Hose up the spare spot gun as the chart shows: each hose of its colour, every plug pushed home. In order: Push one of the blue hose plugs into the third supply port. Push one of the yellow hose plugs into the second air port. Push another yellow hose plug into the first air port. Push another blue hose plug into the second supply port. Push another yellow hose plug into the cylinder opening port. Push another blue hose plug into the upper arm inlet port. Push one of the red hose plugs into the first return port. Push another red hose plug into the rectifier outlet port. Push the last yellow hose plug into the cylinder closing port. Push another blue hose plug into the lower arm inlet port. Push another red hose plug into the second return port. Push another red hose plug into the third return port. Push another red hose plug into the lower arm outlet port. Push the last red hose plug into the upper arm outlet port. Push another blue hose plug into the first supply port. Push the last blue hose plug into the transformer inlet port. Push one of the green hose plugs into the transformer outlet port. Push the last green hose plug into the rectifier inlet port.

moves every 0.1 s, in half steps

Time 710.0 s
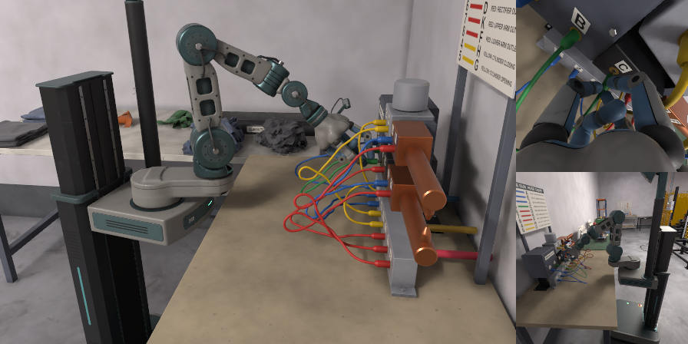C522 R569608536571569485480500402002t500488658i525500658m500509656r523500598e461528536

hold
Rt500503499
Rt500505499
Rt500507498i496500499
Rt500510496i494500498
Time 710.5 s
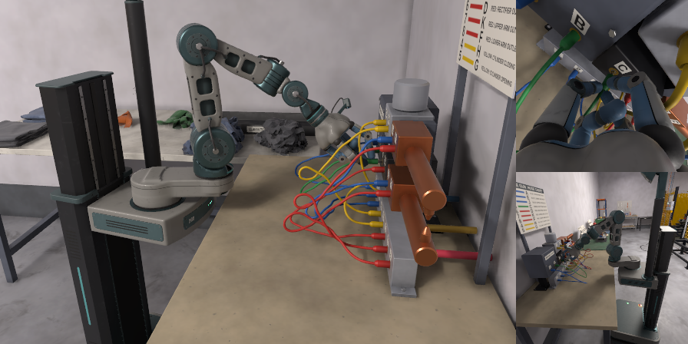C522 R569608536571569485480500402003t500488659i524500658m500509657r523500598e461528536

R505498497499500503500t500512494i493500497
R507496497501498506500t500514492i492500497m500482489
R514496496501496506500
R522498494502498504500
R529500495t500502498
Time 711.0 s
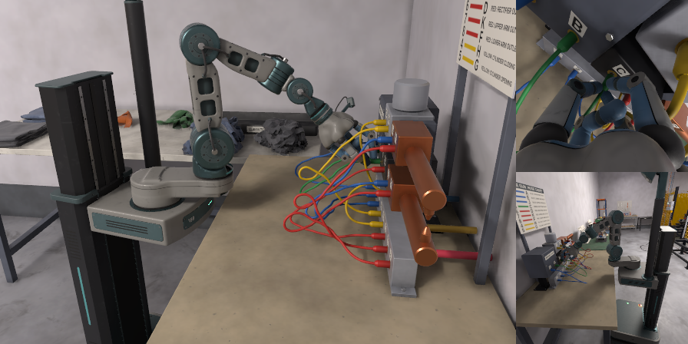C522 R571607535568572486481499402002t500488659i523500657m500509656r523500598e463528536

R529500495t500504497
R532500494t500507496
R534502493t500511495
R528500494t500514494
Rt500517493
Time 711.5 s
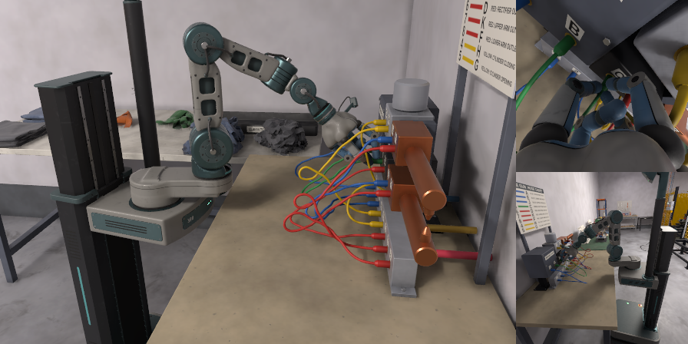C522 R573607535568572487481499402003t500487658i523500657m500509656r523500598e466528536

hold
hold
hold
R523500494
R517500494
R509500496
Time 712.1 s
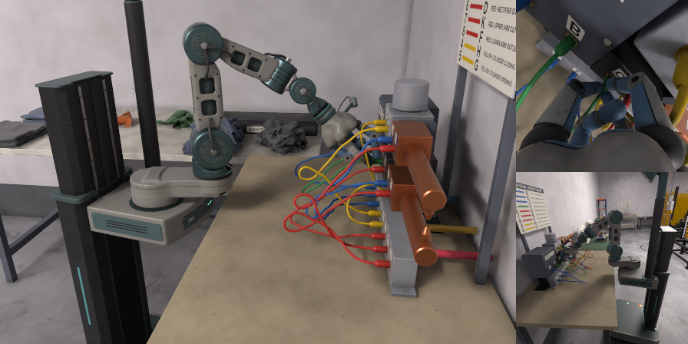C522 R573607535569572487481499402003t500489659i523500657m500510657r523500598e465528536

R502500495t500503498
R496500495t500505496
R494500496t500507494
R495500498t500510493
Rt500514491m500484490
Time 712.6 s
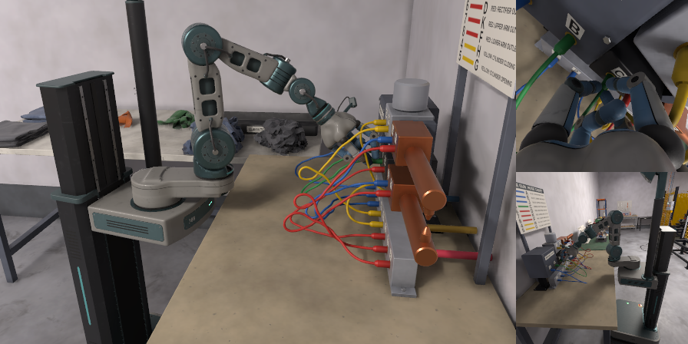C522 R572607535569571486481499402003t500486658i523500657m500508656r523500598e464528536

Rt500518491m500485491
hold
hold
Rt500489498i508500500m500508500
Rt500489498i508500499
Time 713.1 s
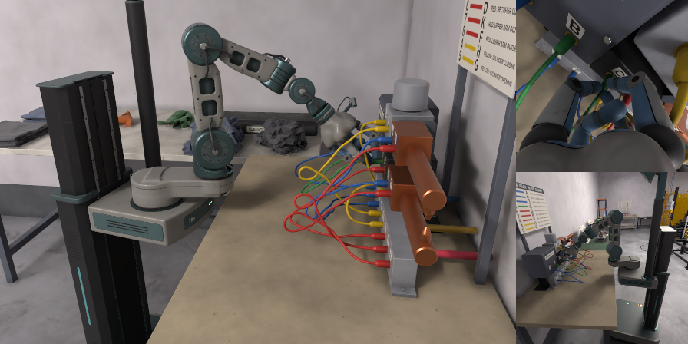C522 R572607535568572486481499402007t500485657i525500657m500510656r523500598e464528536

hold
Rt500490500m500508500
Rt500497501i500500501m500508501
Rt500501501i498500501
hold
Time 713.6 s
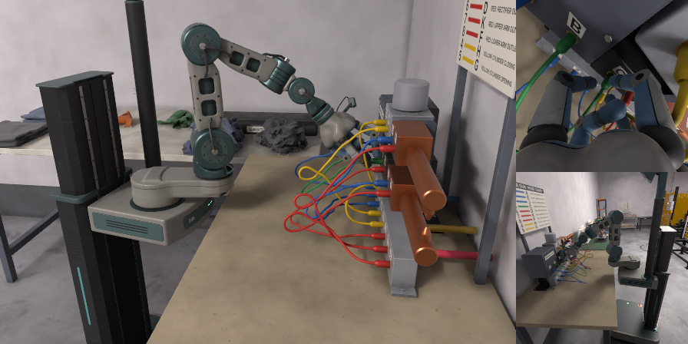C522 R572607535568572486481499402027t500476657i529500657m500521656r523500598e464528536

Rm500502501
hold
Rt500501500
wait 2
R494494501
R486486502
R473476508
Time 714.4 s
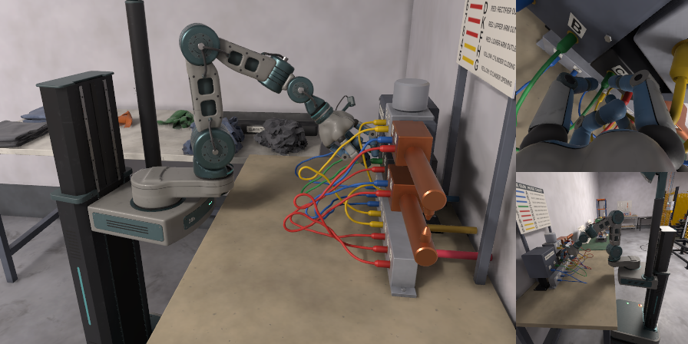C522 R570606535568572486481499402025t500478657i528500657m500522657r523500598e462528536

R463468515
R455464526501498497500
R449466533
R440472537501498502500e441520483
R434480538503498505500
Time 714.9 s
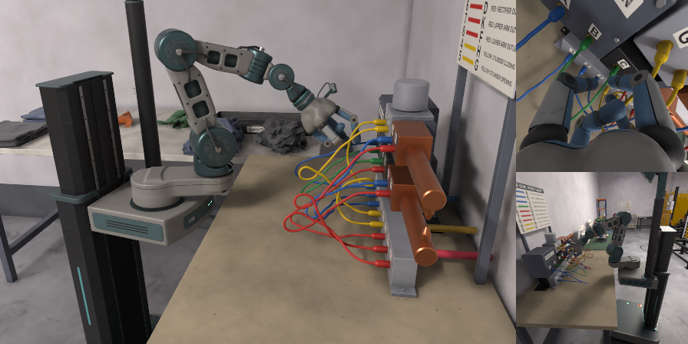C522 R558598542569571488482500402026t500478657i528500657m500522657r523500598e446532533

R426484530503498512500
R421488524501500517500
R423490520502500519500
R432492516502500519500
R450494510502500514500
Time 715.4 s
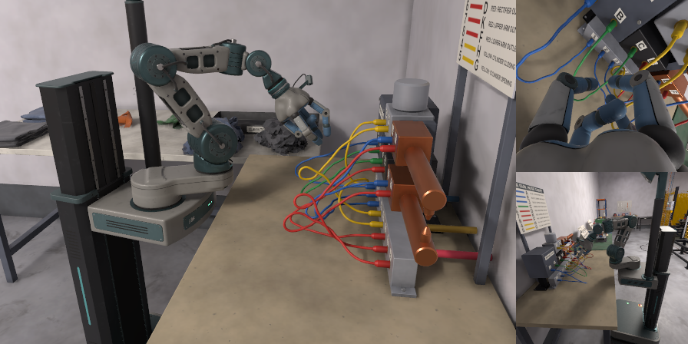C522 R538594548560579490483501401025t500478657i528500657m500522657r523500598e434539529

R467498509502500510500
R485500505
hold
R500500500
hold
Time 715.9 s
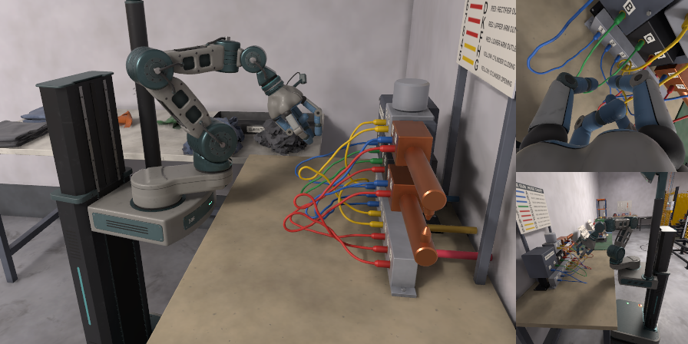C522 R533594550557582491483501401026t500478657i528500657m500522657r523500598e432541528

hold
R489494496499500503500
R475488489499500507500
R453480480501502511500
R436472472502502514500
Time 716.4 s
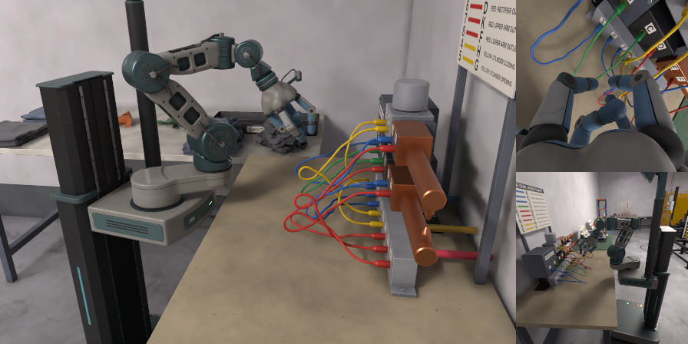C522 R526591547552585491483500402026t500478657i528500657m500522657r523500598e429543528

R428470459501500517500
R427472443502500519500
R434480425501500517500
R444486407500502515500
R449490396501502513500
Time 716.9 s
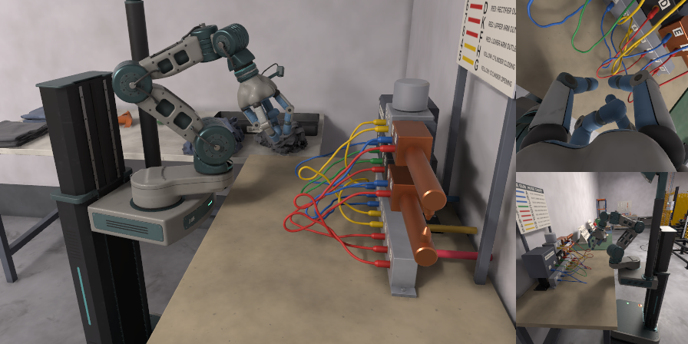C522 R508585528541591493483500401026t500478657i528500657m500522657r523500598e419550531

R453490390501500513500
R455492389501500511500
R461496392500500509500
R473498413499502507500
R482502433500502504500
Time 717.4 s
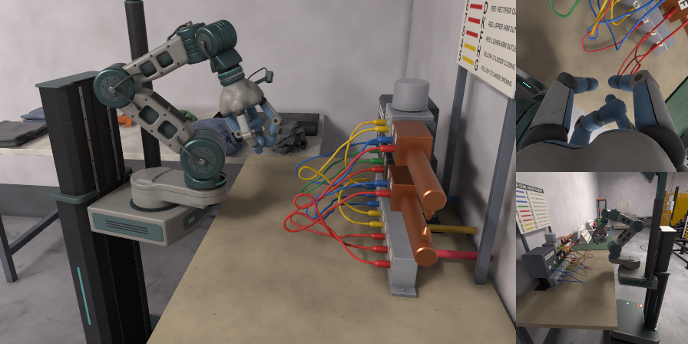C522 R498584502534594494483500402025t500478657i528500657m500522657r523500598e414549519

R489502448
R490502445498500501500e473476413
R493500448e461460430
R494502463e455452459
R489504472e460458490
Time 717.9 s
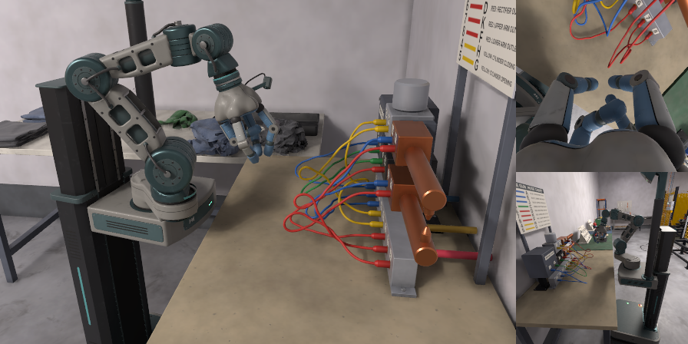C522 R496585490532594493482499402025t500478657i528500657m500522657r523500598e407541501

R490502478e472470506
R493500477
R495500471
R493502461
R490504441
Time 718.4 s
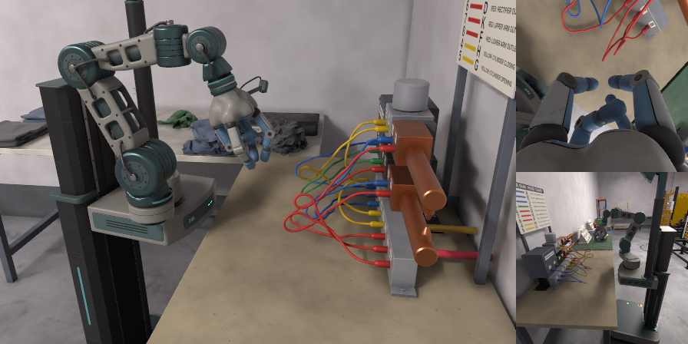C522 R494585481533594493483499402025t500478657i528500657m500522657r523500598e403535504

R488504431
R489504443
R493504466
R498502486
R500500496
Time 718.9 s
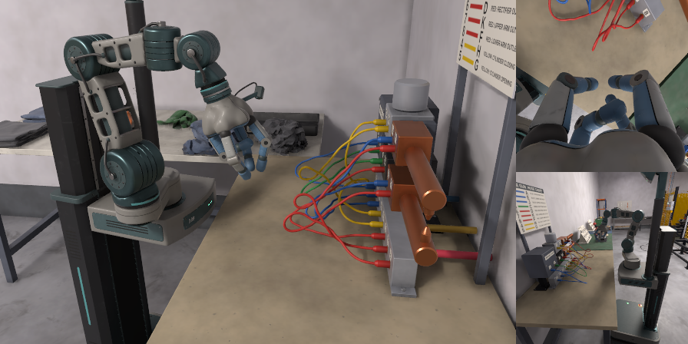C522 R492586471533594494483499401025t500478657i528500657m500522657r523500598e406531506

hold
hold
Rt500492500i509500500m500508500
Rt500483501i513500502m500509500
Rt500475504i519500504m500516504
Rt500473503i519500503m500518504
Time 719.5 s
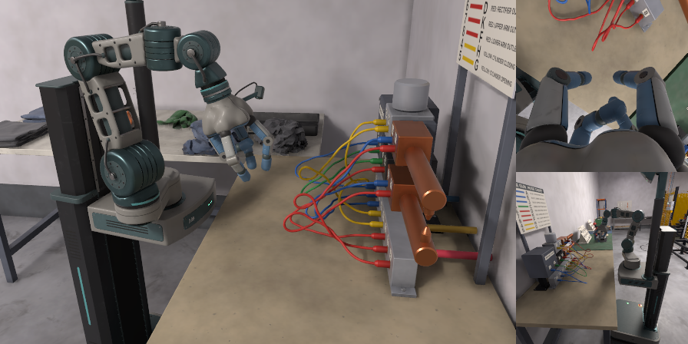C522 R492586471533594493483499401056t500458660i542500660m500533659r523500598e406531506

Rt500474501i518500502m500518503
Rt500477498i515500500m500515501
Rt500481497i514500499m500513500
Ri512500498m500513499
Ri512500498m500513499
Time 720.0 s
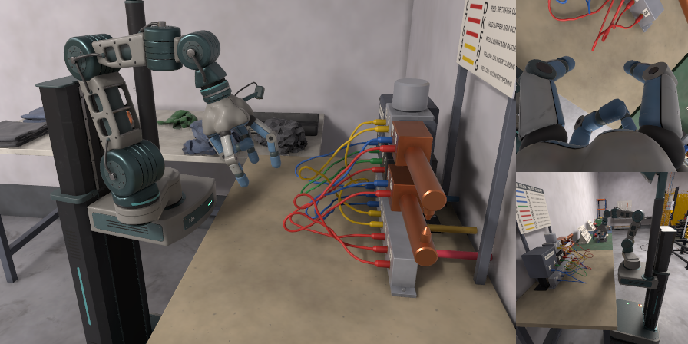C522 R492586471533594493483499401105t500429658i562500660m500553661r523500598e406531506

Ri511500497m500513498
Rm500513498
Ri504500499m500512497
Rm500508498
hold
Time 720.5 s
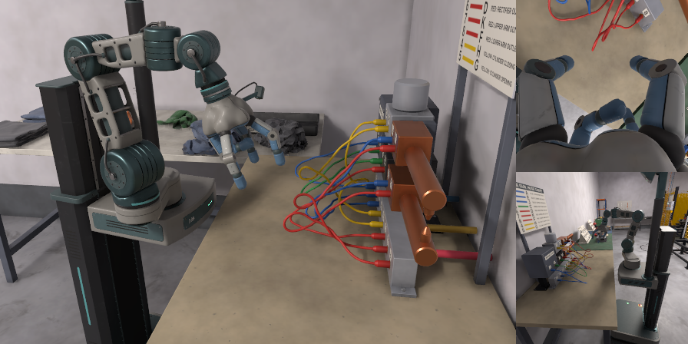C522 R492586471533594493483499401125t500427658i572500658m500571658r523500598e406531506

hold
hold
hold
hold
hold
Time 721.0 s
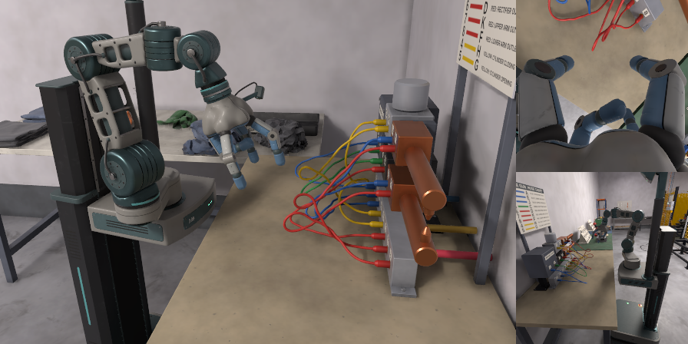C522 R492586471533594493483499401126t500427658i572500658m500572657r523500598e406531506

hold
hold
hold
hold
hold
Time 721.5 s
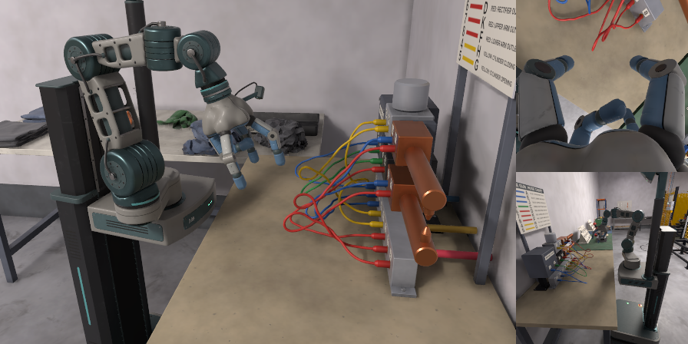C522 R492586471533594493483499401126t500427658i572500658m500572657r523500598e406531506

done
